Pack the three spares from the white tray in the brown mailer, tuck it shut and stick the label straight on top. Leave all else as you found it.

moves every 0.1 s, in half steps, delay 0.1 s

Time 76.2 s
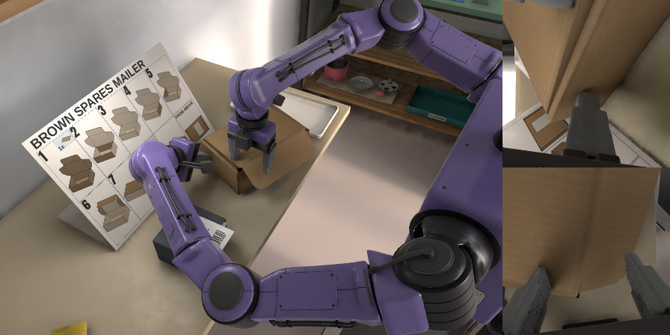C547 R496674419501600503587501451077e575605452 L470682433538561570470579447000e493652325

R504516498484500475500
hold
R504518498496500492510e494520498
R512512494503500505500e509498517
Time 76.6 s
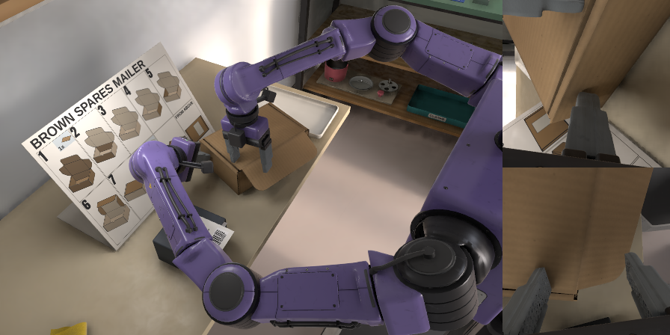C547 R496674419512599495586488451077e571609449 L470682433538561570470579447000e493652325

R522508489512500517513
R528512484517500524500
R531516484519500528500
R524518486519500533500
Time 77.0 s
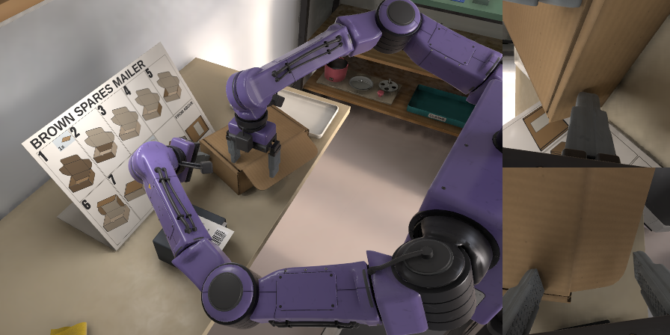C547 R498675417502600502587499451093e574606452 L470683433538561570470579447000e493653325

R509520495520498536475
R489520507521498537500e515480510
R475520516520498536500e508488503
R475518516
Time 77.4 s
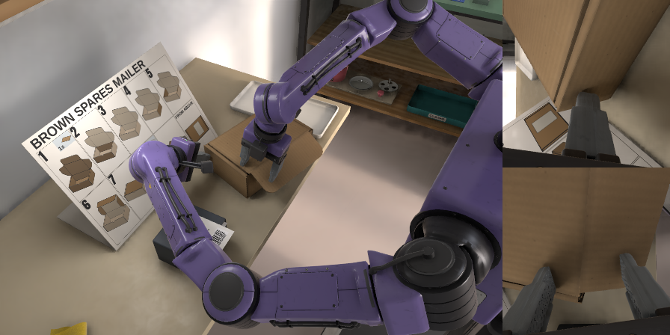C547 R500677416483598513585521452068e579600455 L470682433538561570470579447000e493652325

R480514512509500515500
hold
hold
hold
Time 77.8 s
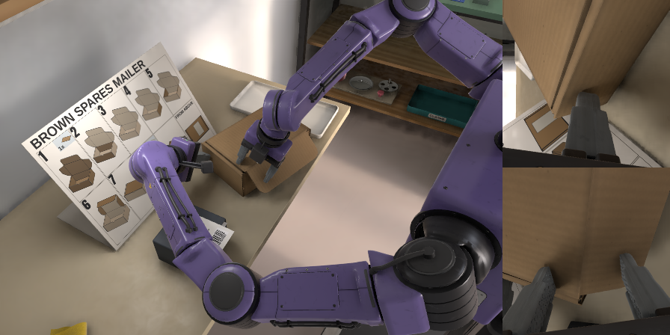C547 R497677418473595518582532453068e579599455 L470682433538561570470579447000e493652325

hold
R500508500 L493500499
R504506498 L486498499
R509504495 L475490490501498498500
R515494494 L465478477507494498514
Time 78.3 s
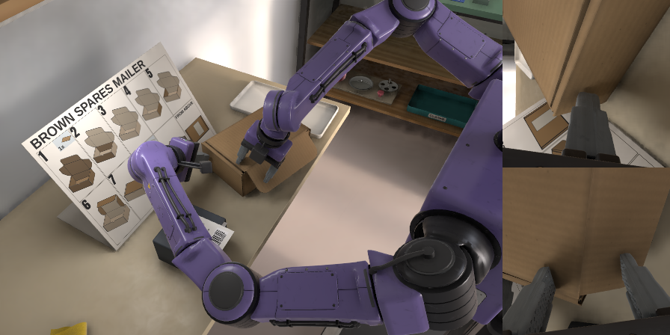C547 R497677418473595518582532454068e579599455 L469682433538561570470579447000e493652325

R518460494 L453452450515486494508
R520428503500500497490e527466508 L449430423522478492510
R534412532497504495500e549460529 L470422400529472490500
R554422564495508491491e566468552 L504428383533470488506e520486324
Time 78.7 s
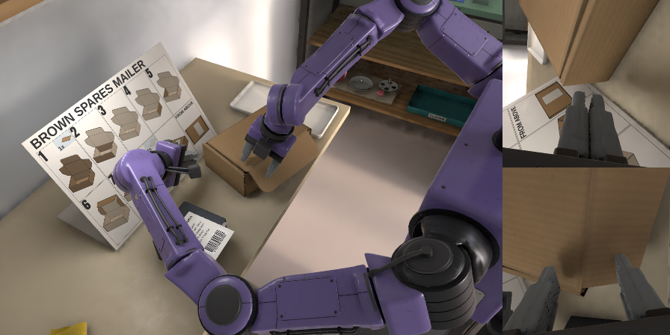C547 R500671417474595518583532454058e581596455 L462675426534554577476584451010e492651319

R575444593492512488500e584478572 L542442380536472487500e538470305
R587464613490514487490e596488579 L569454381536474487504
R595476622488516486500e603498579 L586464382534474486500e573438315
R597482626487516484490e607504575 L593468383534474486504e587420329
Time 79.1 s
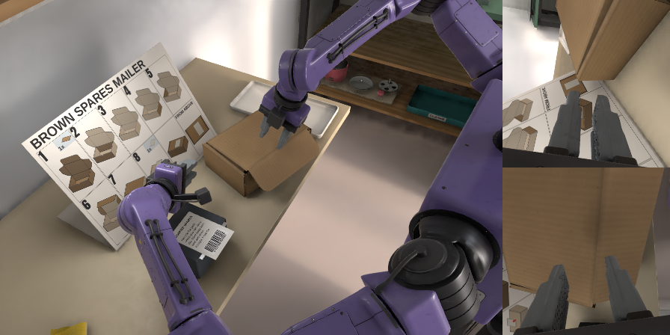C547 R510663431480597515581525448039e592592464 L467666408524537590488593465016e496648292

R600484625488516483500e609510569 L595468387532474485500
R600484625488514483490e609514562 L599474392529472482510
R601486627490514484500e609518553 L605486407517472475500
R600486628490516484491e608522545 L608500419508474471500
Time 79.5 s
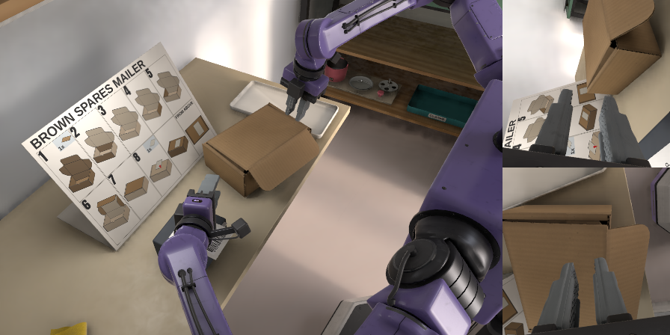C547 R525660450488599510578515440019e609593475 L481661390512520597499598480030e510635267

R600486628490516484500e604524537 L592518430512474482500
R598484627490516484490e599526530 L567528438521476496500
R598484624490516484500e592526522 L536526455522480505500
R593486618490514484500e583526518 L517518472516486505500
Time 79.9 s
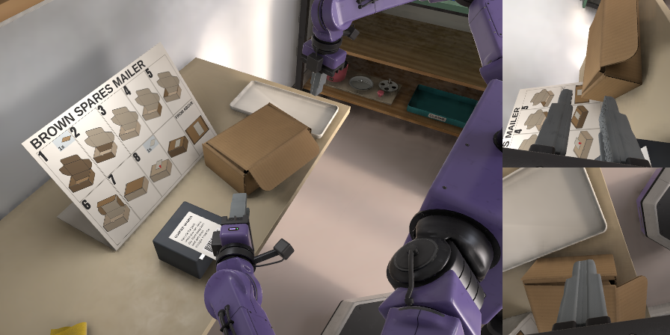C547 R540658470496600505574506433000e625596482 L495663380501512599510599488030e523620257

R568490588492510488500
R542496554
L500502500502500501500
hold
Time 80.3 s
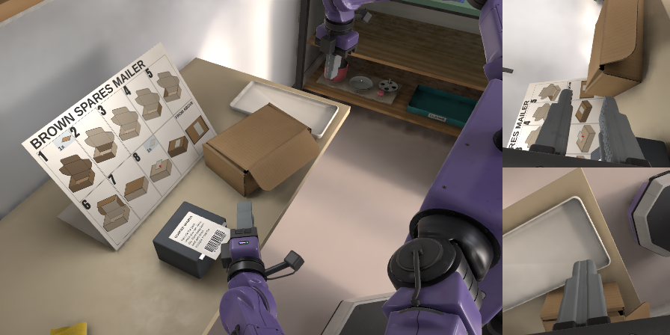C547 R550657483502600500571499429000e636600484 L496664377496507600508599493030e527620255

hold
hold
R502500501 B500500501
B502500510
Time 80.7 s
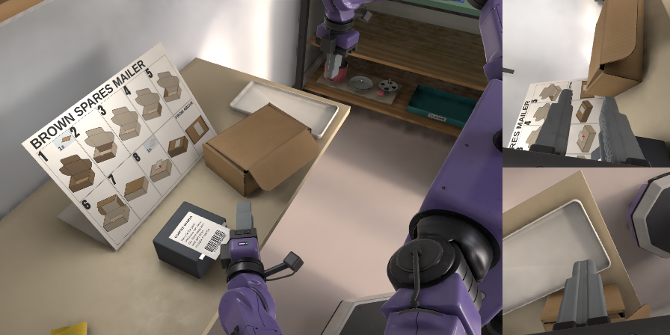C547 R550657483502600501571499429000e636600484 L496664377496506600508599494030e526621255

B505500527
R497500498 L498502496 B509500546
B511501560
B512501566
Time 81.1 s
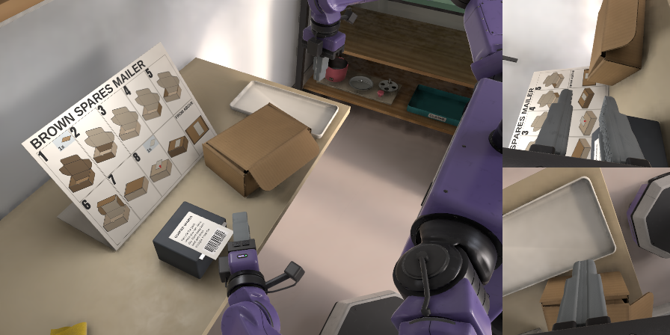C547 R538657479502600501576499435000e627600486 L493664369488507599508600494030e532621251

R497500498 L500500497 B512501565
B511501555
B508500541
R502500501 B504500522
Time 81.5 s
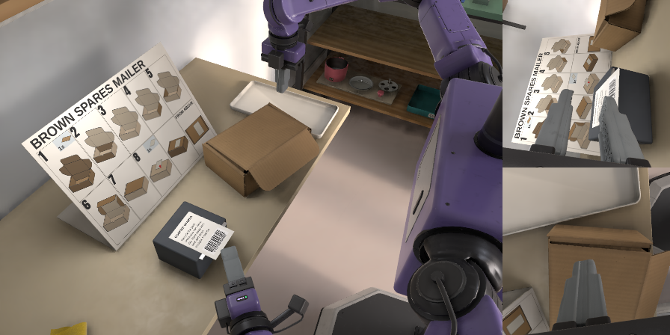C547 R514657466502600501586499449000e599599489 L489664350471507595509599496030e548620241

R505500504 L502498504
hold
hold
hold
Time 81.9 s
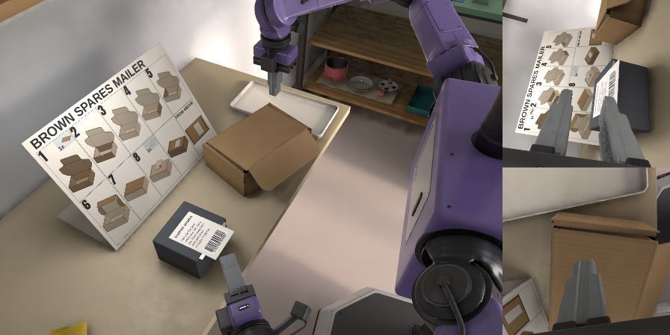C547 R511657465502600501587499451000e593600489 L489664348469507595509599496030e552621239

hold
hold
hold
hold
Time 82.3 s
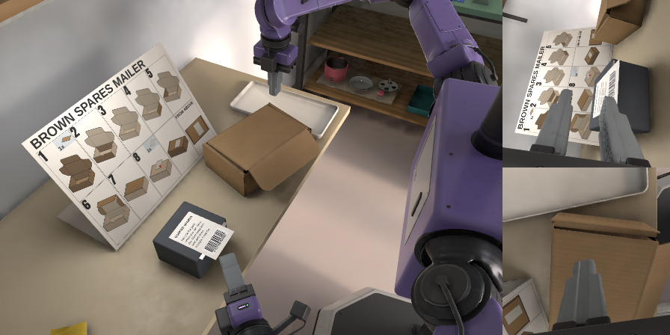C547 R511657465502600501587499451000e594600489 L489664348469507595509599496030e552621239

B498500494
B494500479
R502500501 B489500460
R506498502 L503498502 B485501444
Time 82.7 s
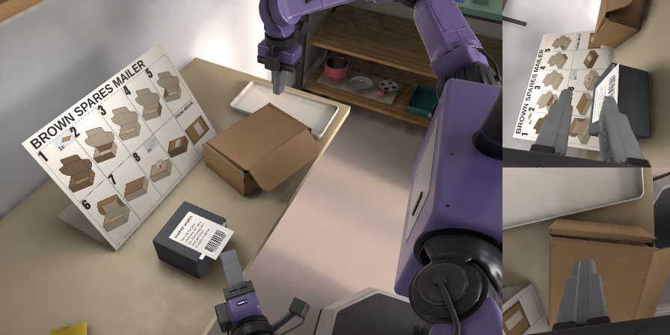C547 R516657467503600501586499448000e597600489 L489665351472507596509599496030e550621240

B482501434
L502498504 B481501432
R503500500 B482501437
B485501448
